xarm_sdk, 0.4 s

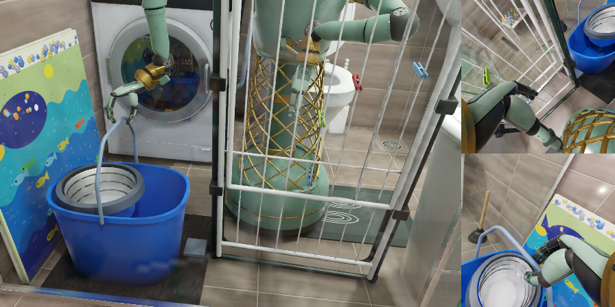R 317 -469 475, 35 -7 -93, 32 -93 19, 26, tips 13 20 104, 18 58 105, 4 58 105. L 222 -1 527, -35 -6 -93, -93 8 35, 81, tips 13 10 103, 18 -89 104, 3 -89 105. Camera 1219 -108 895, -88 -5 -48, -9 99 5
right.set_servo_cartesian([317.2, -469.4, 474.9, 168.7, -17.6, 22.6])
right.set_gripper_position(272)
right.move_thumb(13.1, 19.6, 104.3)
right.move_index(17.7, 58.0, 105.3)
right.move_middle(3.5, 58.1, 105.1)
left.set_servo_cartesian([222.1, -1.3, 526.6, 159.7, -5.0, -93.0])
left.set_gripper_position(850)
left.move_thumb(12.7, 10.3, 103.3)
left.move_index(17.8, -89.0, 104.3)
left.move_middle(3.5, -89.5, 105.3)

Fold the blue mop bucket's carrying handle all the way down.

right.set_servo_cartesian([318.4, -469.7, 471.3, 168.7, -17.7, 22.6])
right.set_gripper_position(175)
right.move_thumb(13.2, 24.2, 104.4)
right.move_index(17.7, 52.7, 105.4)
right.move_middle(3.5, 53.7, 105.1)
left.set_servo_cartesian([221.7, -0.8, 526.7, 159.7, -5.0, -93.0])
